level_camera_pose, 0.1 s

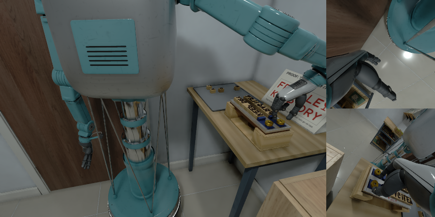R 415 351 499, 0 100 0, -100 0 4, 19, tips 15 23 125, 15 71 126, 6 43 74. L -435 726 611, -4 57 -82, 25 -79 -56, 96, tips 15 12 123, 21 -106 124, 4 -106 125. Base. Camera 1268, -1 52 85, 100 3 0
R604588375500600500400500504019t500500500i500500500m500500500 L391681403496557418525421444096t500500500i500500500m500500500 B500500500

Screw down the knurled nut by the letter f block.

R604589375500600500400500504019t499499500
